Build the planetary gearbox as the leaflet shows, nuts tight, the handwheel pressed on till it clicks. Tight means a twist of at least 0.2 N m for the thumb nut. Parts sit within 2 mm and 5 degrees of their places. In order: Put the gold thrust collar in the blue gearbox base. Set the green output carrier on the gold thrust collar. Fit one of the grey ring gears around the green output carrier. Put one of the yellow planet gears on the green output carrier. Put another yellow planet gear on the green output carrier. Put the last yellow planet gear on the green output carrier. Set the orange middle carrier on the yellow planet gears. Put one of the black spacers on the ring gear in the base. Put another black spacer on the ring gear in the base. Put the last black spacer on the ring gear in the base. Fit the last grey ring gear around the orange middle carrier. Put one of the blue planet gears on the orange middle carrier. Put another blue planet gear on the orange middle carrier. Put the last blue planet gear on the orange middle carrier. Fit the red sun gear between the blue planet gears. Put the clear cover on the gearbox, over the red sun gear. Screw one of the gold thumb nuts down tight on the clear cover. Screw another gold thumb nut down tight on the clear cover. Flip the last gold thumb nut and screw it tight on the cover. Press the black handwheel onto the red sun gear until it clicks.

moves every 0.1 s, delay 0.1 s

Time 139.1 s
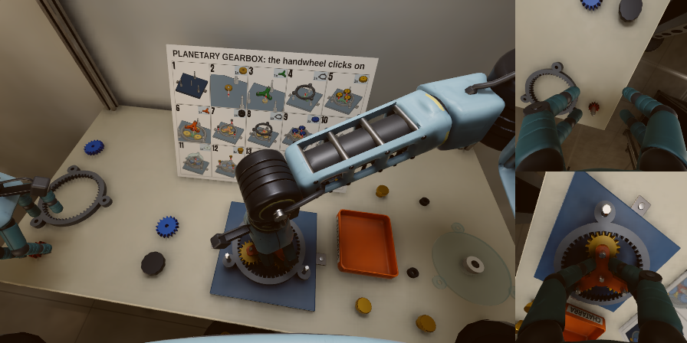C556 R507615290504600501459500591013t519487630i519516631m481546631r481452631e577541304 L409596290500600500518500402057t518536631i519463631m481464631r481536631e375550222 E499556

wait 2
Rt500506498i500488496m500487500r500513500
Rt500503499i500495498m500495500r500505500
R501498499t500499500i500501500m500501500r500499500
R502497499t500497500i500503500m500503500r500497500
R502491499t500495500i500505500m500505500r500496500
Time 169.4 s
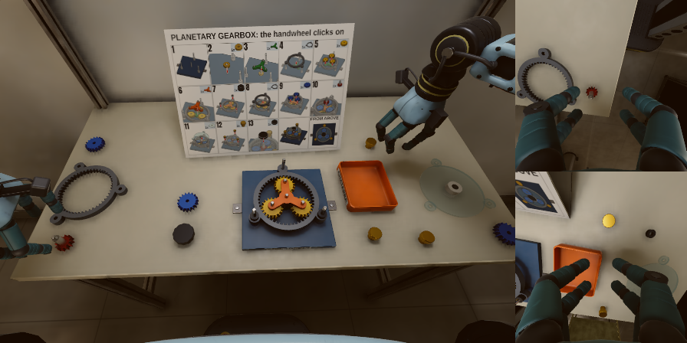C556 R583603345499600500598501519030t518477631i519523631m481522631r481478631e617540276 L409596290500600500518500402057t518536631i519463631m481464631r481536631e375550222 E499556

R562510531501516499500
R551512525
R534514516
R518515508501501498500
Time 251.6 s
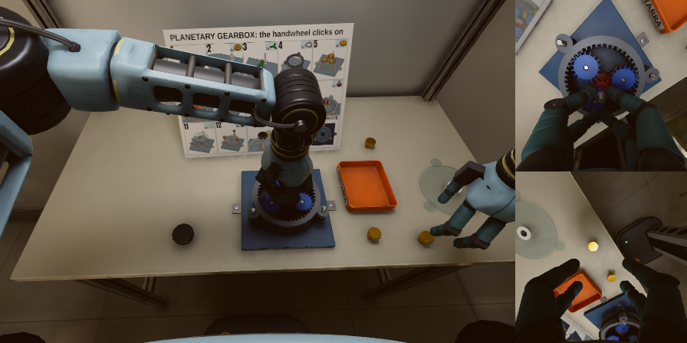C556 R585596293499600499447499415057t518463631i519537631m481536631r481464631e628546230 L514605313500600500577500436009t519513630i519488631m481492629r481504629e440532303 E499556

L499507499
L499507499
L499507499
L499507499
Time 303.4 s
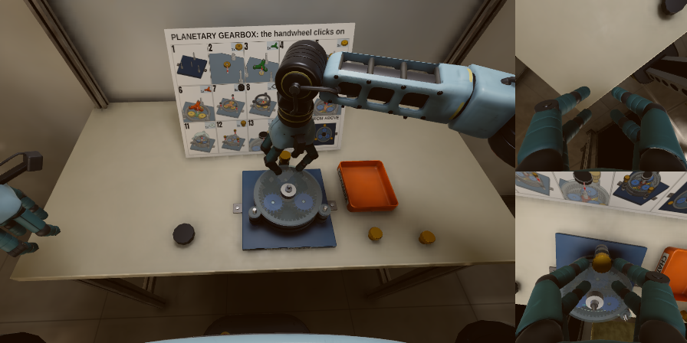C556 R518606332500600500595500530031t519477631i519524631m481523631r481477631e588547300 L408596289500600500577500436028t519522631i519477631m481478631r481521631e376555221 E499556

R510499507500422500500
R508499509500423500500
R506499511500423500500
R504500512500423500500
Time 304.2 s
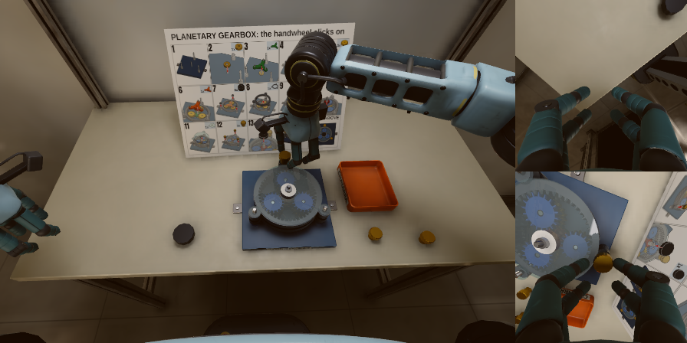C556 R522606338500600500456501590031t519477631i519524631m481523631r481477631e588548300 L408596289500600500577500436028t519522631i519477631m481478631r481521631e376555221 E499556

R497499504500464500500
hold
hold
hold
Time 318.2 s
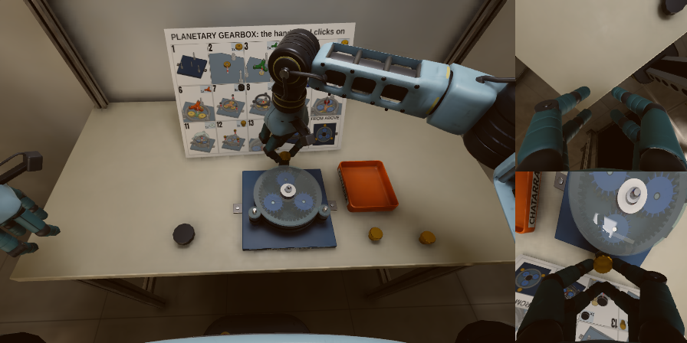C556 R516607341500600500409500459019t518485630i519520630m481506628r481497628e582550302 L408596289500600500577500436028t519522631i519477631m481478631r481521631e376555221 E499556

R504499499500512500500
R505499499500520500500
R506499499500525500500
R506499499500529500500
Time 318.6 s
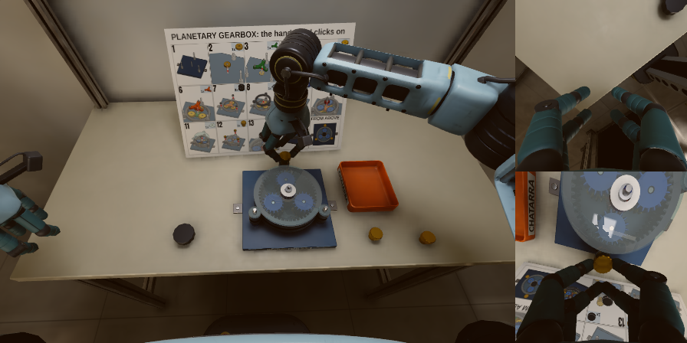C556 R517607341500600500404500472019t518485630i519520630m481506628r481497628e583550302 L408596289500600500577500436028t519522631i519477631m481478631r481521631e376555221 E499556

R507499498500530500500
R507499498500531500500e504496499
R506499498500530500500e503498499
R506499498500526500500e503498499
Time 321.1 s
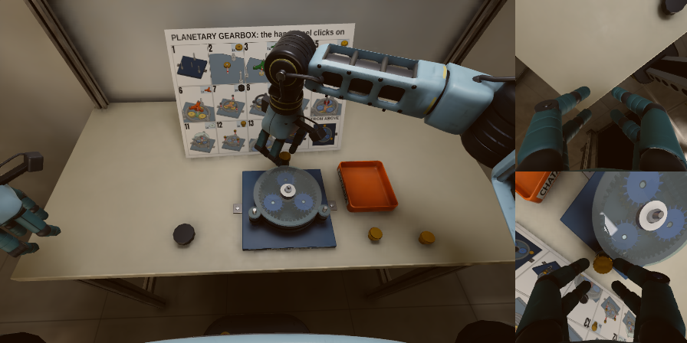C556 R514607340500600500437500422031t519477631i519524631m481523631r481477631e581549303 L408597289500600500577500436028t519522631i519477631m481478631r481521631e376555221 E499556

R497500492500453500500
R499499494500468500500
R500499496500482500500
hold
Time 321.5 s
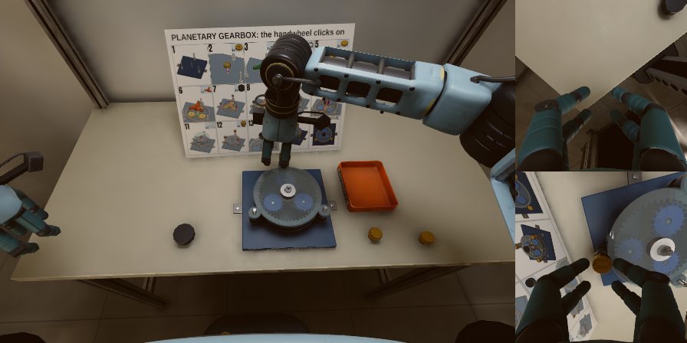C556 R513607338500600500486500401031t519477631i519524631m481523631r481477631e581549303 L408597289500600500577500436028t519522631i519477631m481478631r481521631e376555221 E499556

hold
hold
hold
R501500500500503500500t500505500i500496500m500496500r500505500
R502500500500505500500
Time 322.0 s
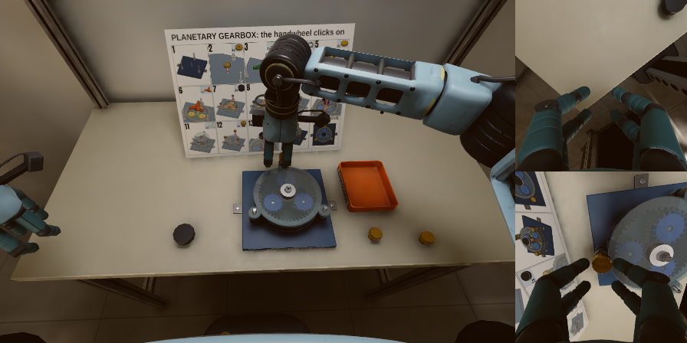C556 R513607337500600500493500400031t519477631i519524631m481523631r481477631e581549303 L408597289500600500577500436028t519522631i519477631m481478631r481521631e376555221 E499556

R502500501500510500500t500505500i500496500r500505500
R502499502500516500500t500505500i500501500m500496500r500505500
R503499504500527500500t500501500i500501500m500496500r500505500
R504499505500535500500r500505500
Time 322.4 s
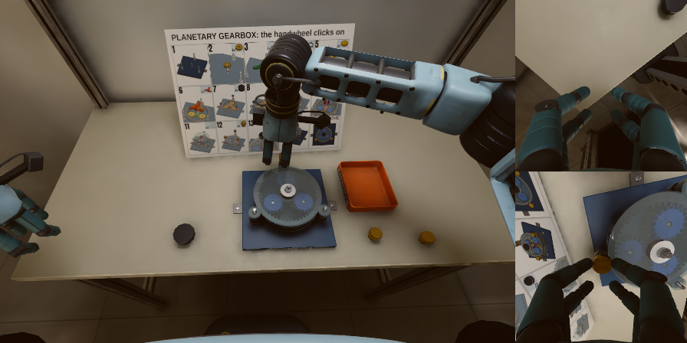C556 R513607338500600500483500401024t519482631i519522631m481519631r481482631e581549303 L408597289500600500577500436028t519522631i519477631m481478631r481521631e376555221 E499556

R505500504500538500500m500496500r500505500
R505500504501536500500m500496501r500505500
R503500502501525500500r500505500
R502499501m500496500r500503500
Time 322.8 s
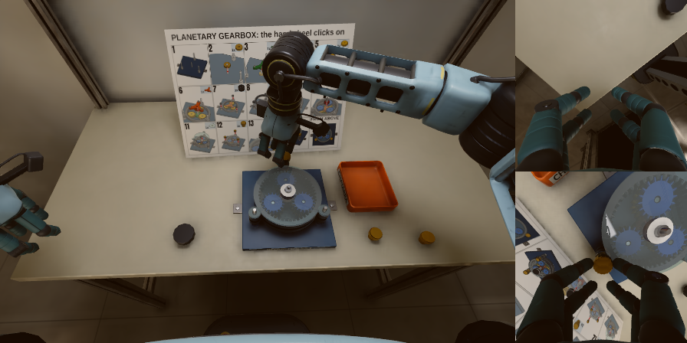C556 R514607339500600500447500415025t519482631i519523631m481515631r481487631e581550303 L408597289500600500577500436028t519522631i519477631m481478631r481521631e376555221 E499556

Rt500506498i500491498m500492497r500508497
Rt500518492i500473489m500476487r500523487
Rt500527485i500459477m500465474r500535473
Rt500529483i500457472m500466472r500534471
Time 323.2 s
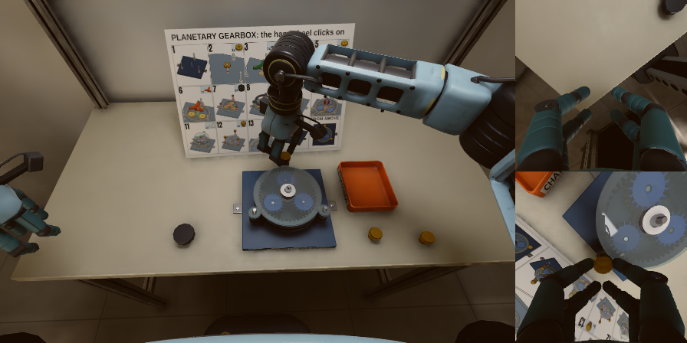C556 R514607340501600500437500422021t519484631i519521631m481507629r481495629e581550303 L408597289500600500577500436028t519522631i519477631m481478631r481521631e376555221 E499556

R501499499500503501500t500528484i500457472r500533472
R502499500500508500500m500467474r500533473
R503499500500516500500
R504499501500523500500
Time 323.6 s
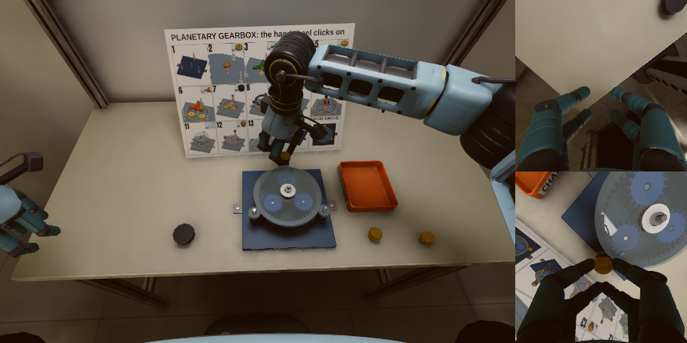C556 R514607340500600500434500425019t518486630i519521631m481506628r481496628e581550302 L408597289500600500577500436028t519522631i519477631m481478631r481521631e376555221 E499556

R505499502500528500500e501497500
R505499502500530500500
R505498501500531500500
R506499501500531500500
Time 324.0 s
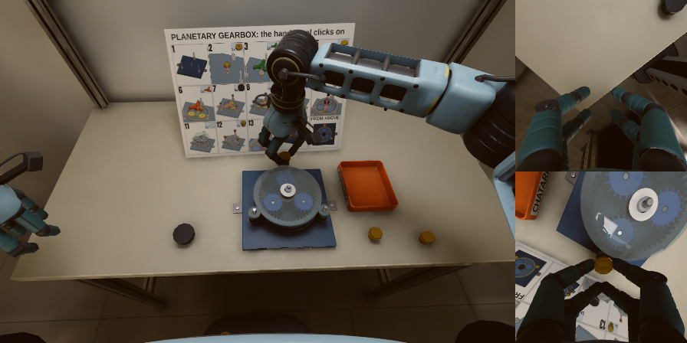C556 R516607341500600500415500448019t518485630i519521631m481506628r481496628e582549302 L408596289500600500577500436028t519522631i519477631m481478631r481521631e376555221 E499556

R505499501500528500500
R505499500500524500500
R504499501500517500500
hold
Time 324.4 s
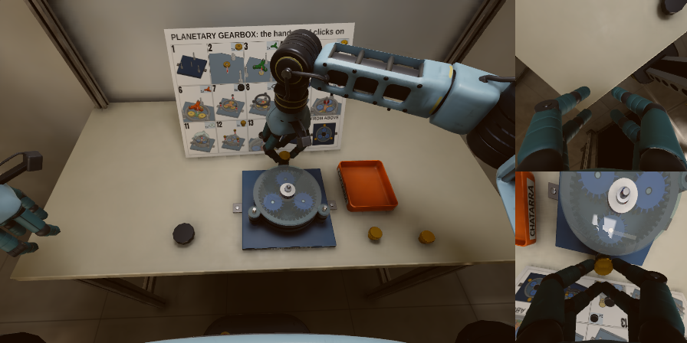C556 R517607341500600500403500475019t518486629i519521631m481506628r481496628e583549303 L408596290500600500577500436028t519522631i519477631m481478631r481521631e376555222 E499556

hold
R501499501
hold
hold
R502499500501506500500
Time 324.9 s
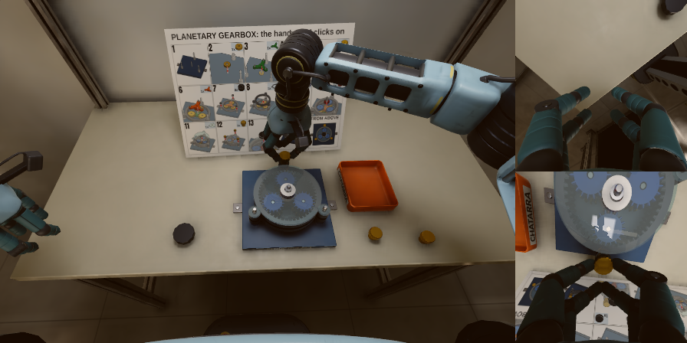C556 R517607341500600500402500480019t518486629i519521631m481506628r481496628e583549302 L408596290500600500577500436028t519522631i519477631m481478631r481521631e376555222 E499556

R503499500500512500500
R504499500500519500500
R505499500500523500500
R505499500500526500500
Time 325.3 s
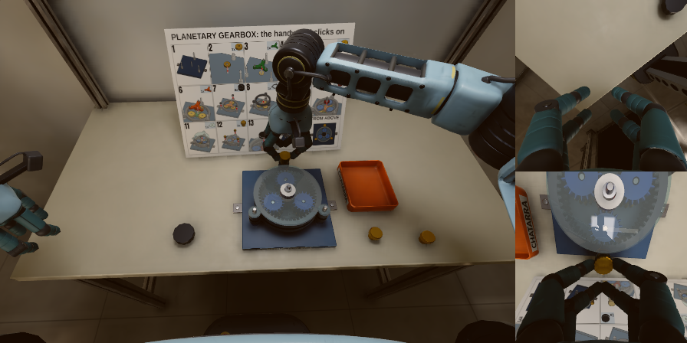C556 R518607341500600500400500493019t518486629i519521631m481506628r481496628e584549302 L408596290500600500577500436028t519522631i519477631m481478631r481521631e376555221 E499556

R506499499500526500500t501527486i499457471
R505499499500524500500
R505499499500519500500
R503499499500513500500
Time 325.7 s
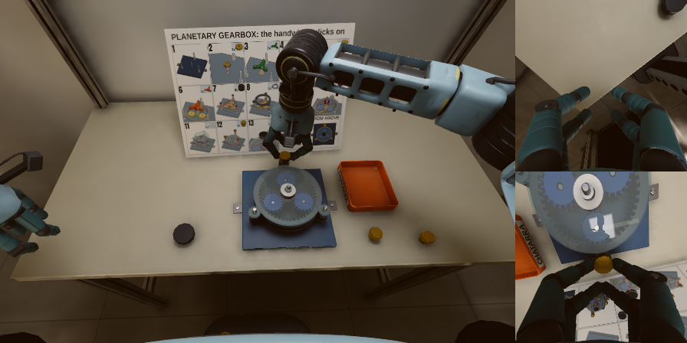C556 R519607341500600500402500520019t517486630i519521631m481506628r481496628e585550301 L408596289500600500577500436028t519522631i519477631m481478631r481521631e376555221 E499556

R502499497
Ri499457471
Ri499457471
Ri499457471
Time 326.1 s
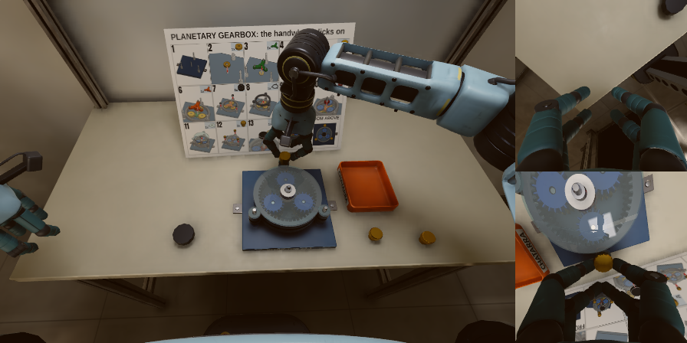C556 R519607341500600500404500528018t517486630i519521631m481506628r481496628e585550301 L408596289500600500577500436028t519522631i519477631m481478631r481521631e376555221 E499556

Ri498457471
Rt501514494i499475489m500481489r500518489
R501498497t500499500i500499500m500501500r500501500
Rt500498500i500502500m500502500r500498500
R501497498t500496500i500504500m500504500r500496500
R501494498t501490500i500509500m500513501r500484501
R501487499t501488501i500510500m500515502r500482502
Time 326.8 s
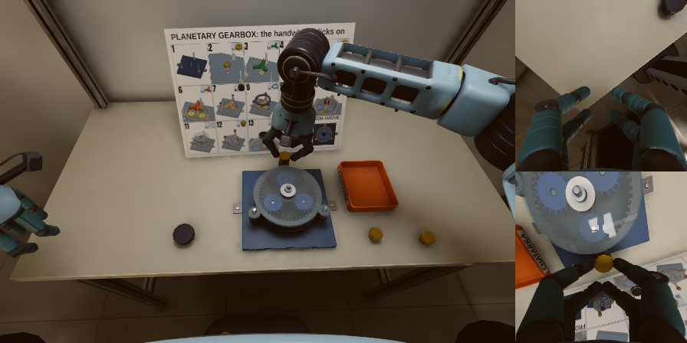C556 R520606341500600500404500528025t517483630i519524631m481509629r481494629e585550301 L408596289500600500577500436028t519522631i519477631m481478631r481521631e376555221 E499556

R505477496t501493501i500507500m500514502r500484502
R511464491500499500500i500499500m500509501r500490501
R524461480500496500500i500495500m500505501r500494501
R539467467500492500500
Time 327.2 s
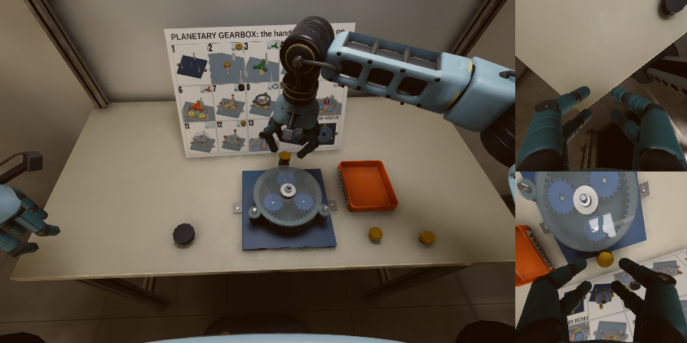C556 R521600340500600500404500528042t518473631i519532631m481523631r481477630e587547301 L408596289500600500577500436028t519522631i519477631m481478631r481521631e376555221 E499556

R552479456500489500500m500502500
R560491449500488499500
R563499447499488499500m500501500
R563506446498488499500
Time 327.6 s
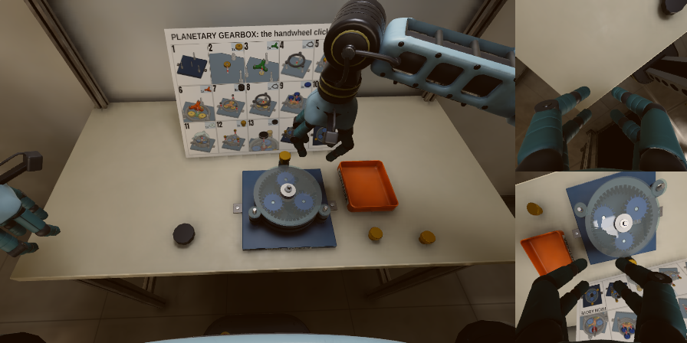C556 R537591326499600502401499517037t518474631i519527631m481526631r481474631e607545288 L408596289500600500577500436028t519522631i519477631m481478631r481521631e376555221 E499556

R561512447498487499500
R559518449499487499500
R551524455499489499500
R541529464
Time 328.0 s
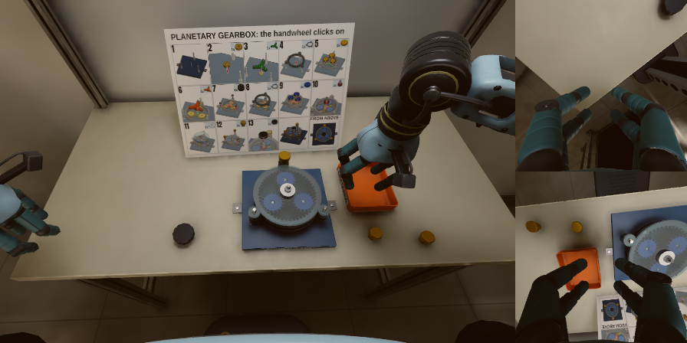C556 R554595312499600501400499505037t518474631i519527631m481526631r481474631e619546272 L408596290500600500577500436028t519522631i519477631m481478631r481521631e375555221 E499556

R527530475498496499500
R515526487
R506518494
hold
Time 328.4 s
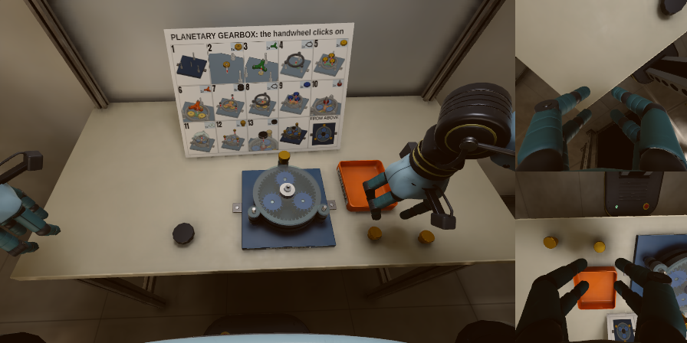C555 R564604303500600500400500498037t518474631i519527631m481526631r481474631e626547258 L408596290500600500577500436028t519522631i519477631m481478631r481521631e375555222 E499556

hold
hold
hold
hold
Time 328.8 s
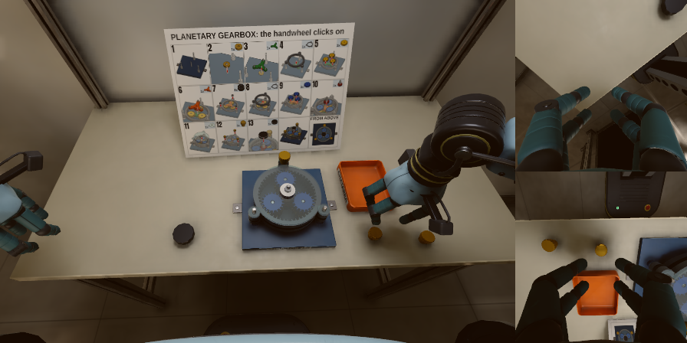C556 R565606302500600500400500498037t518474631i519527631m481526631r481474631e626548257 L408596290500600500577500436028t519522631i519477631m481478631r481521631e375555222 E499556

hold
hold
R500500500
R499500500
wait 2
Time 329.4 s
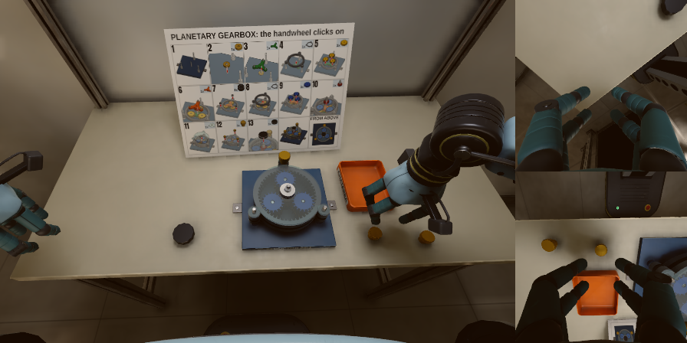C556 R565606302500600500400500498037t518474631i519527631m481526631r481474631e626548257 L408596290500600500577500436028t519522631i519477631m481478631r481521631e375555222 E499556

hold
R501505499t500499500i500501500m500501500r500499500
R501512500
R501524500501499500500
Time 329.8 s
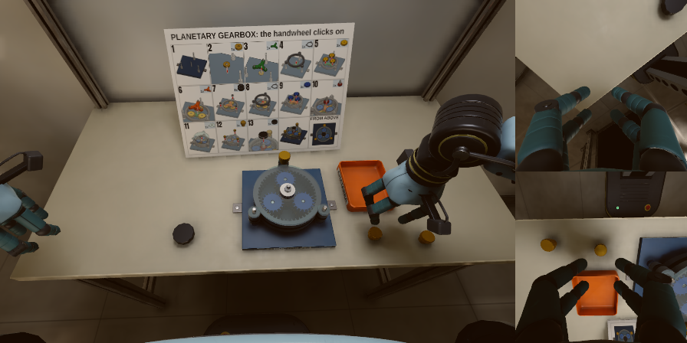C556 R564607302500600500400500498037t518474631i519527631m481527631r481474631e626548257 L408596290500600500577500436028t519522631i519477631m481478631r481521631e375555222 E499556

R500533500t500499500r500499500
R500537499
R500534499
R500527499
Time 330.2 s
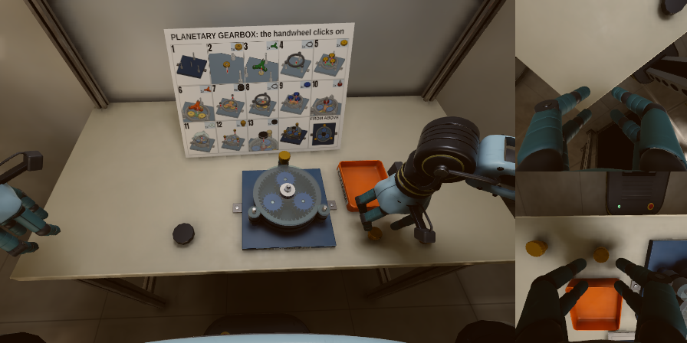C556 R565619303500600500400500497039t518473631i519528631m481527631r481473631e625551258 L408596290500600500577500436028t519522631i519477631m481478631r481521631e375555222 E499556

R500518499
R500511499
hold
hold
